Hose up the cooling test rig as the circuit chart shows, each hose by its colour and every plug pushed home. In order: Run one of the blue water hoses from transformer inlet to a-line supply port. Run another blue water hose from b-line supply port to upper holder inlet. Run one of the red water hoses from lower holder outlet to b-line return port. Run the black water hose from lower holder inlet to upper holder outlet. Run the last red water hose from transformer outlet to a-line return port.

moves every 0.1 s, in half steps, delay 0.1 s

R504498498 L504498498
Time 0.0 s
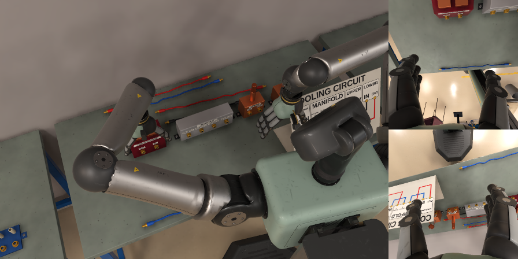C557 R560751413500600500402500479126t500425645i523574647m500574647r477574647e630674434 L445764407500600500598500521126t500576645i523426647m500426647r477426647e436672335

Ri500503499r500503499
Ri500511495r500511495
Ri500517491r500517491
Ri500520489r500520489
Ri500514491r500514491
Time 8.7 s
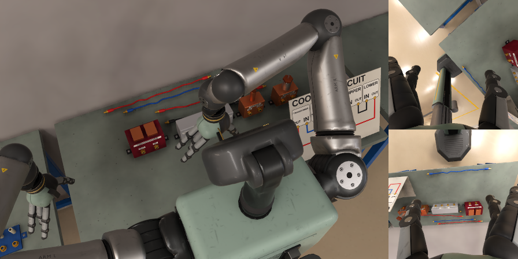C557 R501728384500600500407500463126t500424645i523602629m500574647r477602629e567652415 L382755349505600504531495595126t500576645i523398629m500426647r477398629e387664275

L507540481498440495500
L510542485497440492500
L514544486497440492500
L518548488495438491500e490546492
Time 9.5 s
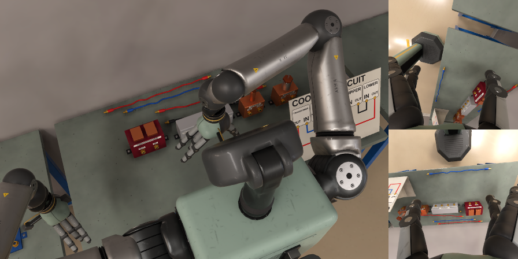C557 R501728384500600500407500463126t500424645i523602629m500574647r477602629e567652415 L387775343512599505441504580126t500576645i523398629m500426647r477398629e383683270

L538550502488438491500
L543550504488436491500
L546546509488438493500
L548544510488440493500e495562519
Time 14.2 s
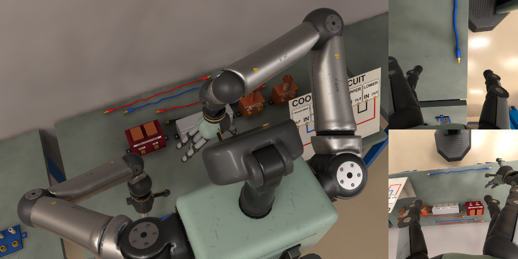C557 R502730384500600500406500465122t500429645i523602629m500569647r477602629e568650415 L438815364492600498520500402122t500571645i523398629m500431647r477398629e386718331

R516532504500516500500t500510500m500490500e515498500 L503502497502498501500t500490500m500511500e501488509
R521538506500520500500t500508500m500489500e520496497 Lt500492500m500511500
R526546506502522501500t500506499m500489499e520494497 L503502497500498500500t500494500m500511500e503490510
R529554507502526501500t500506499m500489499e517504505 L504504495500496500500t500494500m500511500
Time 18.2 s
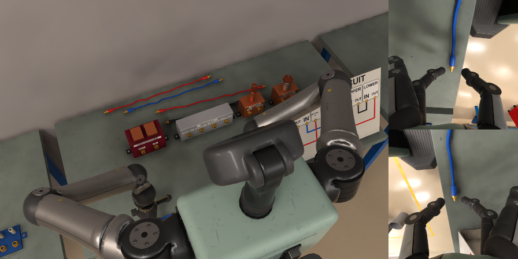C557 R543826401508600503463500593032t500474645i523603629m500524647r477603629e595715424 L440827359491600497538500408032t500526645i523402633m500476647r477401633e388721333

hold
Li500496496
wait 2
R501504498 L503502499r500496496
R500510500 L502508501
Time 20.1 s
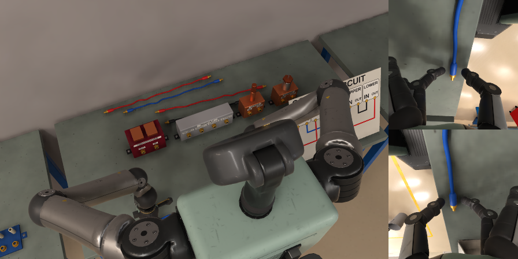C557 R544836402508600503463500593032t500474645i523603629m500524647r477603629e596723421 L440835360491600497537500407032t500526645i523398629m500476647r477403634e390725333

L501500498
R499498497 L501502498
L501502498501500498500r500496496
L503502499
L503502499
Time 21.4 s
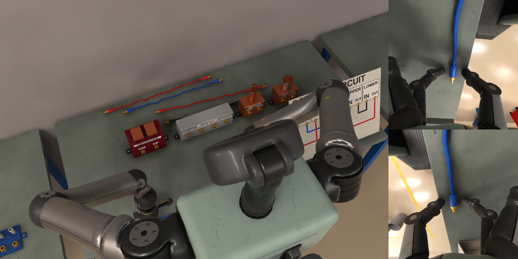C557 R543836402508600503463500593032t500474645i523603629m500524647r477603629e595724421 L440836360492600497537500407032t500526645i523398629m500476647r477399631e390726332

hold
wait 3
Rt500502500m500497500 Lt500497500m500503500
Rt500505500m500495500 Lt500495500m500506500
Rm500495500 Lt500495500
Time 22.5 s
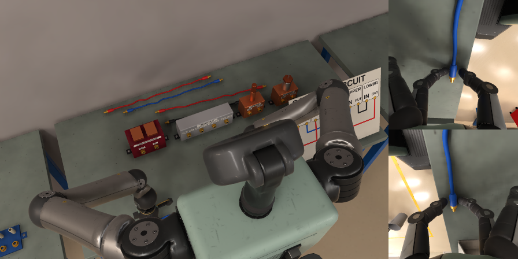C557 R543836402508600503463500593019t500480645i523603629m500517647r477603629e595724421 L440836360492600497537500407017t500519645i523398629m500484647r477397629e390726332

Rt500505500m500495500 Lt500495500m500506500
Rt500504500m500495500 Lt500495500m500503500
Rt500504500m500494500 Lt500494497i500501501m500511495r500502501
Rt500502499m500495498 Lt500486493i500505504m500523487r500506505
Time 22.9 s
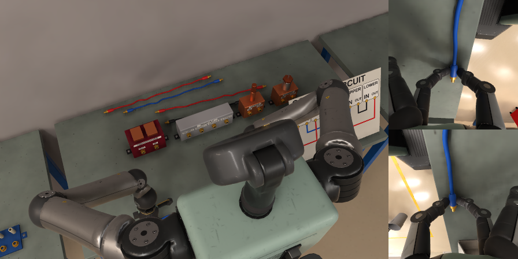C557 R543836402508600503463500593011t500484645i523603629m500513647r477603629e595723421 L440836360492600497537500407011t500515645i523398629m500487648r477397629e389726332

Rt500510495i500496504m500482491r500496504 Lt500479489i500506505m500534479r500506505
Rt500518491i500494505m500471483r500494505 Lt500479489i500506505r500506505
Rt500522489i500494505m500468480r500494505 Lt500479489i500506505r500506505
Rt500522489i500494505r500494505 Li500506505m500532481r500507505
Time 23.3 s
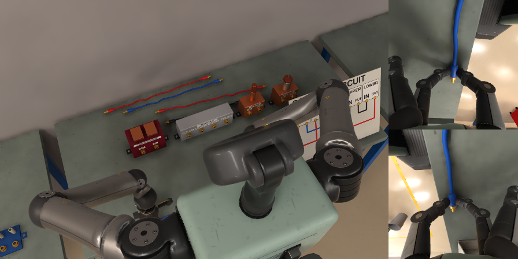C557 R543836402508600503463500593007t500485644i523599633m500510646r477599633e595724421 L440836360492600497537500407007t500514644i523403634m500490646r477404634e390726332

Ri500494505r500494505 Li500507505r500507504
Ri500493505r500493505 Li500506504r500507504
Ri500494504r500494504 Lr500507504
Li500504502r500507504
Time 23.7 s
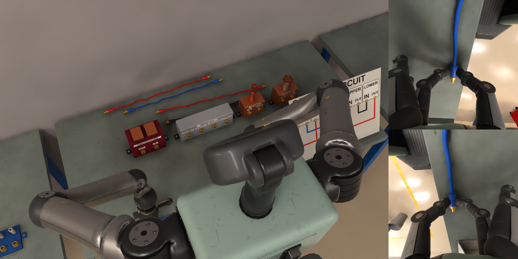C557 R543836402508600503463500593007t500486644i523591638m500510646r477591638e595724421 L440836360492600497537500407007t500514644i523411640m500489646r477412639e390726332

Rt500521490i500495503r500495503 Li500504502r500507504
Li500504502r500507503
Ri500495503r500495503 Li500505502r500505503
R498496499500498500500 L501498498500502500500
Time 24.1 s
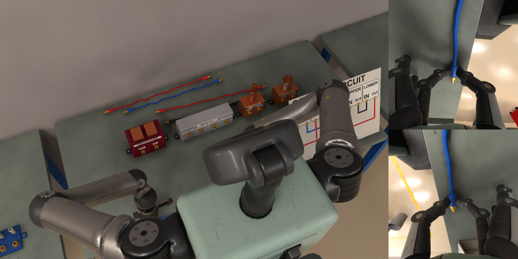C557 R543836402508600503463500593007t500486644i523586641m500510646r477586641e595724421 L440836360492600497537500407007t500514644i523415642m500489646r477420644e390726332

R498494499500496500500 L503494499500504500500i500505502r500502501
R496490500500494500500i500498501m500468481r500498501 L504490501500506500500i500504502
R496486500500494500500 L505486504500508500500
R495482502500492500500 L506482507499512502500
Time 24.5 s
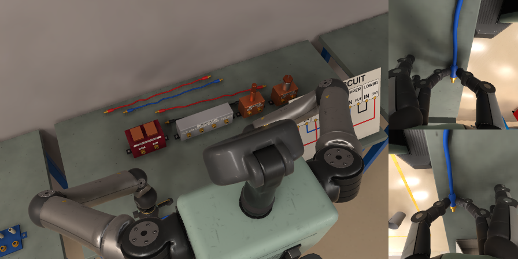C557 R543835402508600503459501591007t500486644i523584643m500510646r477584643e595723422 L440835360492600497534500406007t500514644i523421644m500489646r477423645e389725333

R492480503502488501500i500498501r500498501 L506478511499516502500
R490480505502484501500 L507478514500518500500
R489480506500482500500 L507480514500520500500
R488484508500480500500 L507484516500522500500
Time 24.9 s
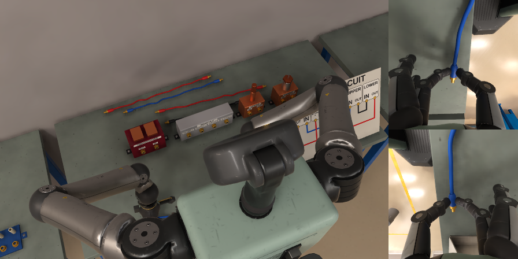C557 R541830404507600505450500587007t500486644i523582644m500510646r477582644e594721423 L441831363491600498522500402007t500514644i523422645m500489646r477423645e390723335

R486488509500478500500 L509486521500524500500
R485488511500476500500 L511490526500524500500
R483488515500476500500 L510490530500524500500
R483490517500476500500 L507490531502526501500
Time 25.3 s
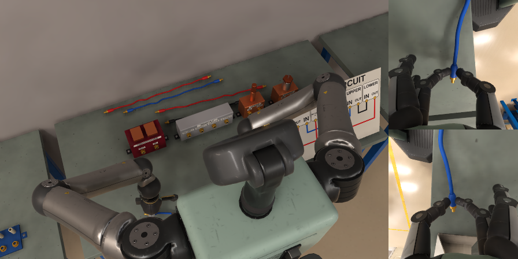C557 R537828406507600506436500577006t500486644i523582644m500510646r477582644e592718424 L443828369491600499504500400007t500514644i523422645m500489646r477423645e392722339

R483492517500476500500 L505490530502526501500
R482490519500476500500e482484508 L506492533500526500500e511488526
R479490520500476500500 L508492533500526500500
R481494521500476500500 L508492535500526500500
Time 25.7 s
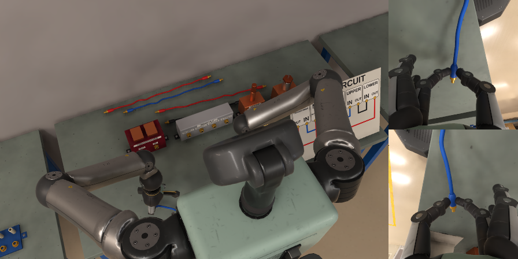C557 R533826411506600507423500564006t500486644i523582644m500510646r477582644e589716425 L445827376491600502484500401007t500514644i523422645m500489646r477423645e394720344

R483496521500474500500 L509492538500528500500
R485496522500474500500 L507494537500526500500
R482496523500474500500 L505494536500526500500
R480496524502476501500 L505496536500526500500
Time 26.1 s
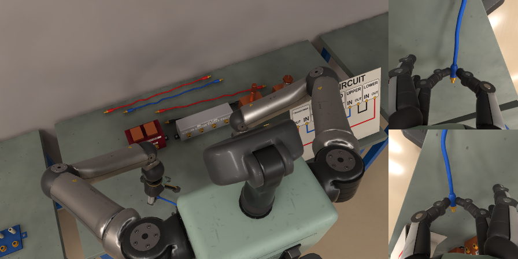C557 R529825416505600507412501547006t500486644i523582644m500510646r477582644e586714426 L446825385492600503464500407007t500514644i523422645m500489646r477423645e397718349

R480496524500476500500 L506496539502528501500
R480496524500476500500 L508496540502526501500
R478496523499474502500 L508498540500526500500e518488524
R480496524499474502500 L506498539500526500500
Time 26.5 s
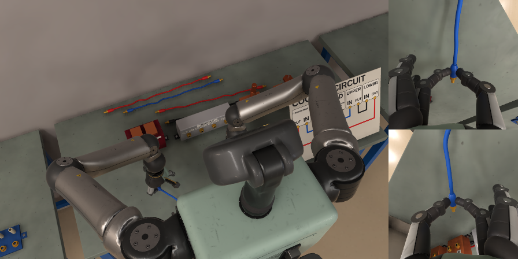C557 R524825422503600508404500529006t500486644i523582644m500510646r477582644e583712427 L447825394492600505445500416007t500514644i523422645m500489646r477423645e400717353

R482496525502476501500 L504498538500526500500
R481498527502474501500 L504498540500526500500
R480498529500474500500e475488503 L505500543501526498500
R479498531500476500500 L504500545501526498500
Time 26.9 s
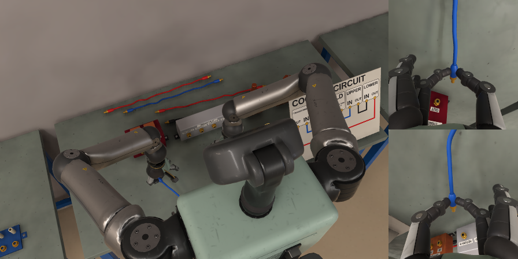C557 R519825428501600509400500510006t500486644i523582644m500510646r477582644e580711427 L448825403493600506430500429007t500514644i523422645m500489646r477423645e404715358

R477500530500476500500 L501500546502524501500
R479500532500474500500 L501500546502524501500
R480500533502474501500 L501500546500526500500
R480500533502476501500 L502500544500524500500
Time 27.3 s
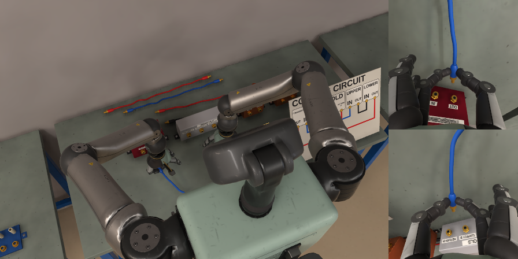C557 R514825436499600508400500490006t500486644i523582644m500510646r477582644e575709427 L448826414495600507417500444007t500514644i523422645m500489646r477423645e408715362

R484502530500478500500 L503502542502522501500
R486502525500482500500 L502506538502518501500
R487502521500484500500 L500506532500516500500
R490502515500488500500 L499502525500512500500
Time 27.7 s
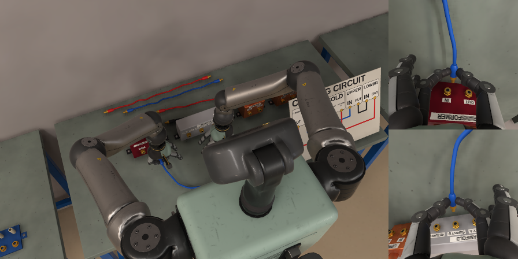C557 R511826443498600508403500475006t500486644i523582644m500510646r477582644e571709427 L449827423496600508409500458007t500514644i523422645m500489646r477423645e414715367

R492500510500490500500 L498500521500510500500
R496500505 L497500512
R499500502502496501500 L500500504502502501500e512498509
hold
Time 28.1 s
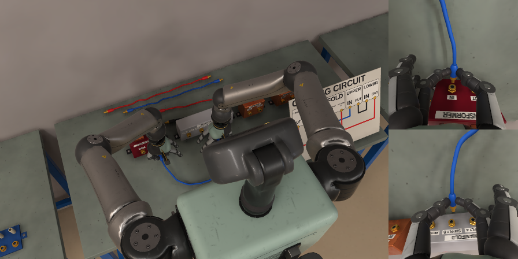C557 R509827445498600508405500469006t500486644i523582644m500510646r477582644e569709427 L448828428497600508407500463007t500514644i523422645m500489646r477423645e417715369

R501498498500500500500 L501498498
hold
hold
hold
hold
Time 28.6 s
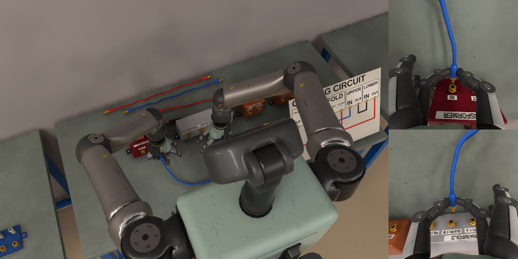C557 R509827445497600508405500468006t500486644i523582644m500510646r477582644e569709427 L448828428496600509407500464007t500514644i523422645m500489646r477423645e418714370

L500500500
L499500504498502499500
L497500503
L496500505500500500500
L496500505
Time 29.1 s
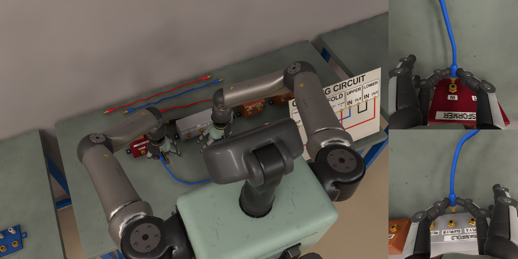C557 R509827445497600508405500468006t500486644i523582644m500510646r477582644e569709427 L448828429497600508407500464007t500514644i523422645m500489646r477423645e419714370

L496500505
L497498503
L499498502
L499498504
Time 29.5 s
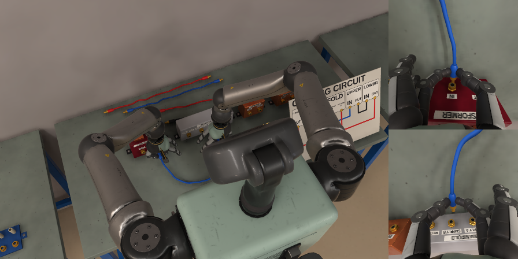C557 R509827445497600508405500468006t500486644i523582644m500510646r477582644e569709427 L447829430497600508407500464007t500514644i523422645m500489646r477423645e419715370

L498498506
L498498506
L498498506
L495498507
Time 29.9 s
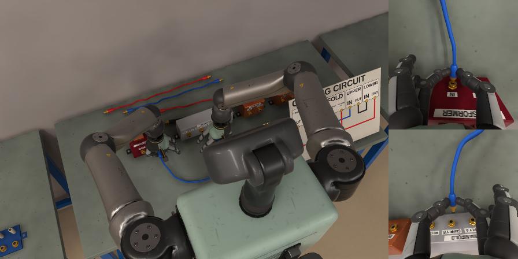C557 R509827445497600508405500468006t500486644i523582644m500510646r477582644e569709427 L446829432497600508407500464007t500514644i523422645m500489646r477423645e420715371

L493498508
L494498510
L494498510
L501498498500500500500
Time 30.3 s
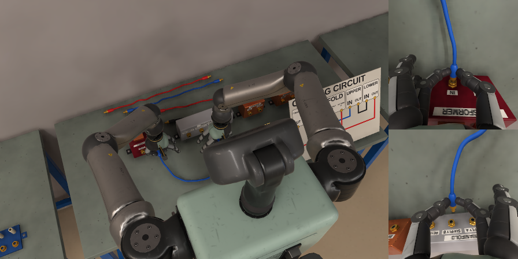C557 R509827445497600508405500468006t500486644i523582644m500510646r477582644e569709427 L446829434497600508407500464007t500514644i523422645m500489646r477423645e422715372

hold
hold
hold
L499498497
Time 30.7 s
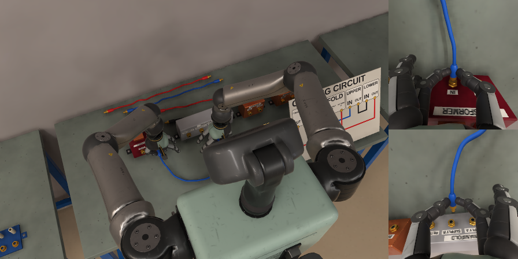C557 R509827445497600508405500468006t500486644i523582644m500510646r477582644e569709427 L446829434497600508407500464007t500514644i523422645m500489646r477423645e422715372

hold
hold
L498500499502500501500
hold
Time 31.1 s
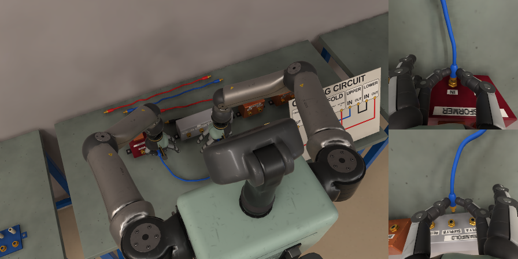C557 R509827445497600508405500468006t500486644i523582644m500510646r477582644e569709427 L446829434497600508407500464007t500514644i523422645m500489646r477423645e421715372

L500498500
hold
L499498502
L499498504
hold
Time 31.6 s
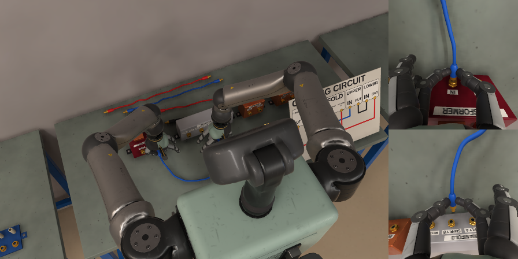C557 R509827445497600508405500468006t500486644i523582644m500510646r477582644e569709427 L446829434497600508407500464007t500514644i523422645m500489646r477423645e421715372

L498498506
L497498507
L496496509
L495496513
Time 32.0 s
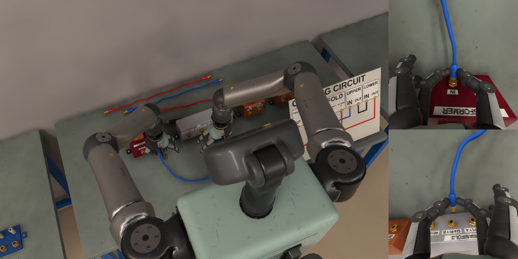C557 R509827445497600508405500468006t500486644i523582644m500510646r477582644e569709427 L446829434497600508407500464007t500514644i523422645m500489646r477423645e422716372

L495498513
L494498515
L493498517
L493498517
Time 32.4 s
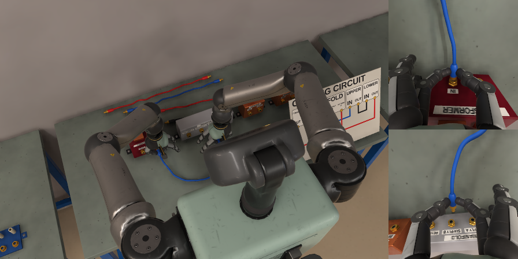C557 R509827445497600508405500468006t500486644i523582644m500510646r477582644e569709427 L446829435497600507407500464007t500514644i523422645m500489646r477423645e423716372

hold
L496500511
hold
L500500500500500500500
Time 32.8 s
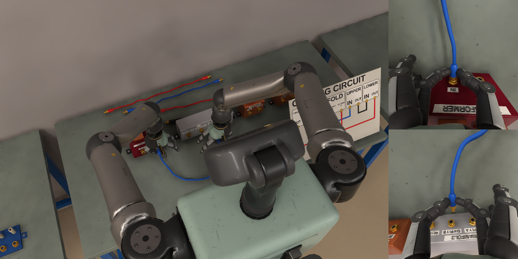C557 R509827445497600508405500468006t500486644i523582644m500510646r477582644e569709427 L445828435497600507407499464007t500514644i523422645m500489646r477423645e424716373

L500498500
hold
hold
hold
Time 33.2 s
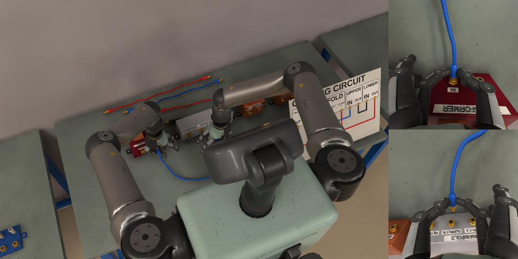C557 R509827445497600508405500468006t500486644i523582644m500510646r477582644e569709427 L445828435497600507407499464007t500514644i523422645m500489646r477423645e423716373

hold
L500498500502500501500
L501498498
L501498496503500499500
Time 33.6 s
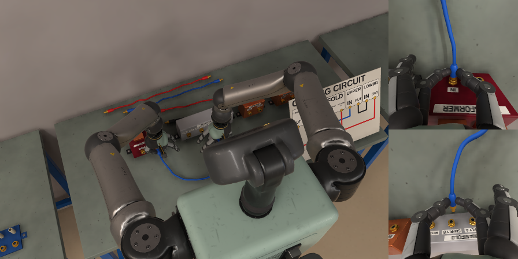C557 R509827445497600508405500468006t500486644i523582644m500510646r477582644e569709427 L445828435496600507407499464007t500514644i523422645m500489646r477423645e423716372

L502498494
hold
hold
hold
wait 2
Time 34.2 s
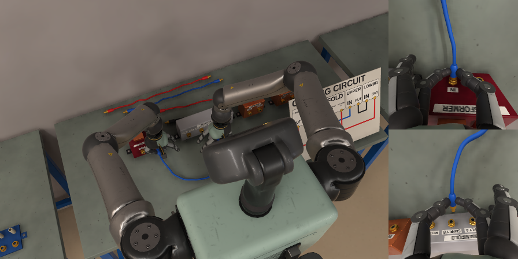C557 R509827445497600508405500468006t500486644i523582644m500510646r477582644e569709427 L445828435497600509407500464008t500515644i523422645m500489646r477423645e422715372

Lt500489496m500517492
Lt500501500m500501500
Lm500499500
hold
Lt500500499m500500499
Lt500501500m500500499
Lt500505500i500498499m500495500r500498499
Lt500510500i500487493m500489500r500488494
Lt500513500i500486492m500488500r500486492
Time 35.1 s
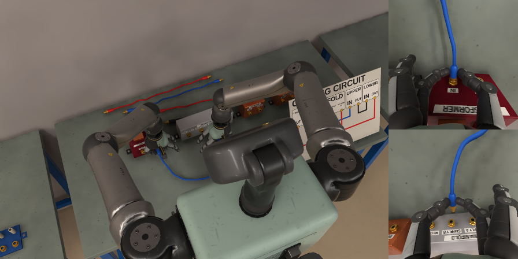C557 R509827445497600508405500468006t500486644i523582644m500510646r477582644e569709427 L445828435497600508407500464015t500518644i523421645m500485646r477422645e422716372

Lt500508500i500486492m500492500r500486492
Lt500503501i500487491r500487491
Lt500499501i500489492r500490493
Li500492493r500491493
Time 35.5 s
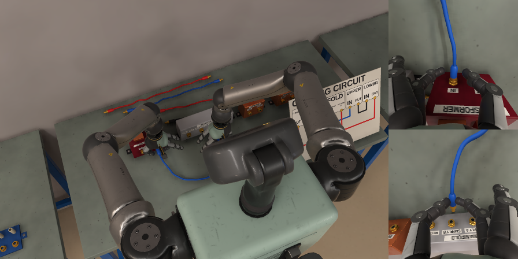C557 R509827445497600508405500468006t500486644i523582644m500510646r477582644e569709427 L446828435497600508407500464034t500527645i523404635m500476646r477405635e422716372

hold
hold
Li500496496
Li500496496r500499499
Li500496496
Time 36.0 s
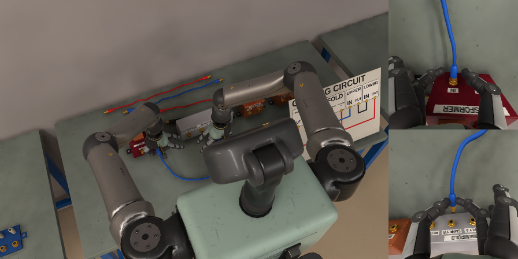C557 R509827445497600508405500468006t500486644i523582644m500510646r477582644e569709427 L445828435497600508407500464032t500526645i523402633m500476646r477398629e422716372

Li500496496
L500498496i500496496
Li500496496
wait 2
L501496498
L501492498i500496496
L501484496
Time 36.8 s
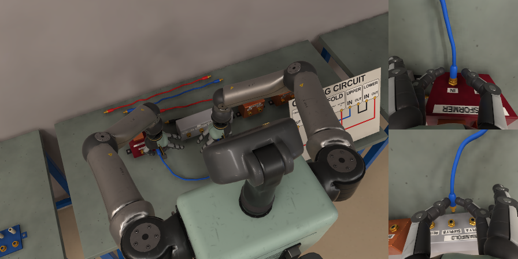C557 R509827445497600508405500468006t500486644i523582644m500510646r477582644e569709427 L445828435497600508407500464032t500526645i523402633m500476646r477398629e421715372

R499498497 L502476494
R496498499 L503470493i500494494
R496498500 L501468492
R496498500 L501466492
